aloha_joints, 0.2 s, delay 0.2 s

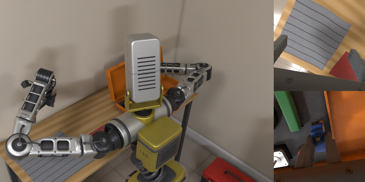R joints 111 85 -118 122 88 -83 35, 334 -361 61, 0 0 -100, 4 -100 0, 19. L joints 119 65 -83 116 -75 111 -107, 370 286 288, 19 7 -98, 34 -94 0, 110. Torso joints 324. Base. Camera -605 719 1208, 55 -57 -61, -69 -72 6
[2.073, 1.127, -1.444, 2.025, -1.309, 1.929, -1.859, 1.00, 1.936, 1.483, -2.053, 2.134, 1.537, -1.454, 0.606, 0.17, 0.324, 0.000, 0.000, 0.000]

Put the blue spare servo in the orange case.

[2.073, 1.128, -1.444, 2.025, -1.309, 1.929, -1.859, 1.00, 1.912, 1.479, -2.064, 2.131, 1.517, -1.422, 0.609, 0.12, 0.324, 0.000, 0.000, 0.000]
